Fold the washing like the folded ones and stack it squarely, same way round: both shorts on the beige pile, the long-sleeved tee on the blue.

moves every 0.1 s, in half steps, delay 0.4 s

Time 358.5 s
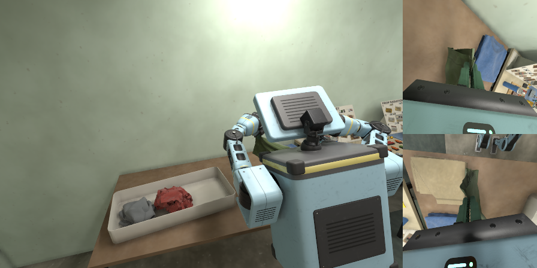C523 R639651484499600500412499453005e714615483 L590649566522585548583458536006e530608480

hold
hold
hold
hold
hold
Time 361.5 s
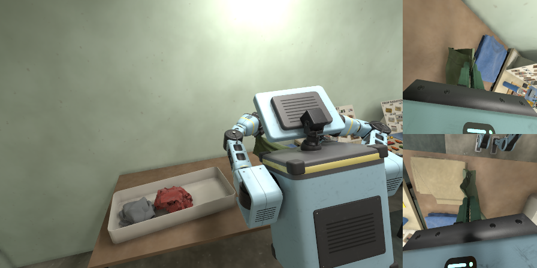C523 R639651484499600500412499453005e714615483 L590649566522585548583458536006e530608480

R493550499 L492562497
R495548498 L493558499
R494550496 L494558496e488522503
R492552497 L491558495
R478550494503500497500 L478552494499500498500
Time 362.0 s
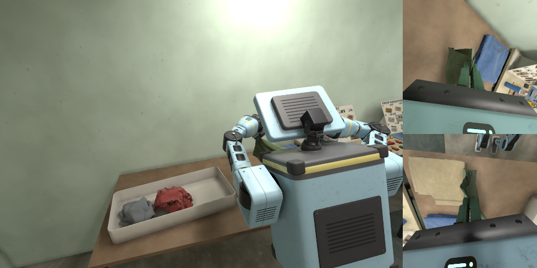C523 R638656484499600500412499453005e714619483 L589656566522585548583458536006e528613480

R466546490503502492500 L468546491497502497500
R458546487503502492500 L461544490497502497500
R455546486503502492500 L463544489497502497500
R457546485505502491500e432518540 L463546489495504498500
R457546485505502491500 L464546491e470518495
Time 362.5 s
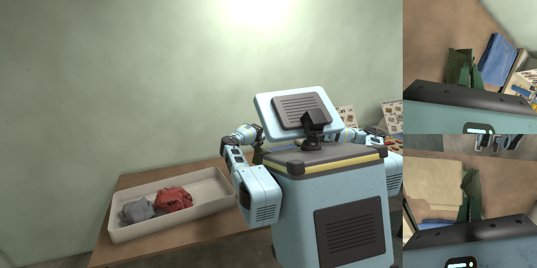C523 R635670483501600501412501453005e709626488 L586671565522585548583458536006e522619480

R457546483504502494500 L465546488497504499500
R457544483504502494500 L465540488497504497500
R459548484503502492500 L465546488
R460546486505502491500 L464544491497502497500
R457546485506502493500e428518514 L464544491496502500500
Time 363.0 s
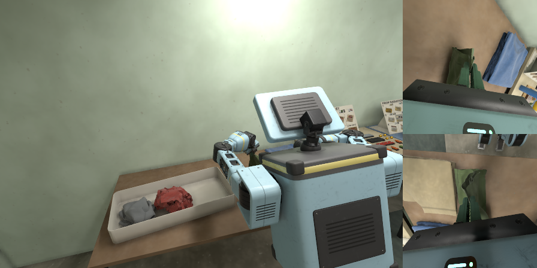C523 R623682479509600505411510455005e691632498 L576683562525586544584458535006e513625478

R455544484504502494500e424498514 L465546488495504498500
R455540484505502491500 L464540486499504496500
R451536485506502489500 L460536486500504496500
R449536482506502489500e409512498 L458532487500504496500
R449538482506502489500e408494496 L458534487498502494500
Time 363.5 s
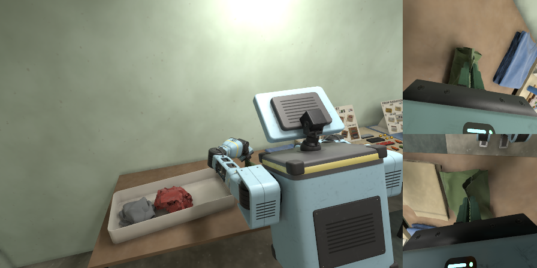C523 R612695475516598508411518457005e671637502 L566695559527587540584458534006e507632476

R452536483506502489500 L459534489500502494500
R454534482506502489500e418512483 L459534489500504496500
R456536481506502489500 L458534487500504496500
R454536482507502491500 L458532487499504496500
R452536483507504491500 L460534486498504494500e478518483
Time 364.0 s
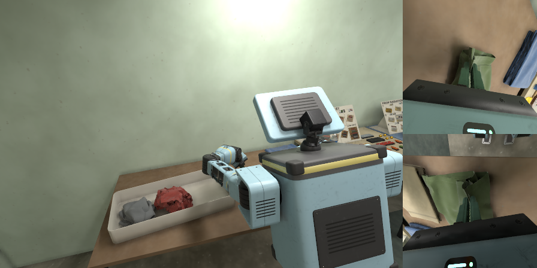C523 R599705470526596514413530460005e647639502 L555705555533587538583455532006e498639471

R457532483507502491500 L461530488500504496500
R474520489504500494500 L473520492
R490506496501500497500 L492506497499500498500
hold
hold
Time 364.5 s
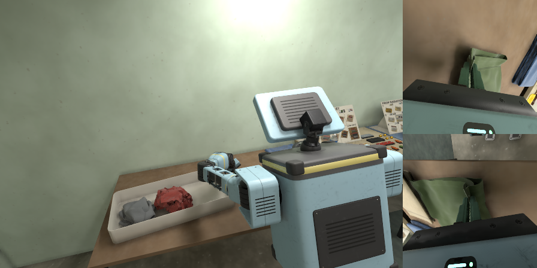C523 R586715466537591518416541465005e627646495 L544714552538585536582451529006e491644466

hold
hold
hold
hold
R498500501500500500506 L498500501500500500514
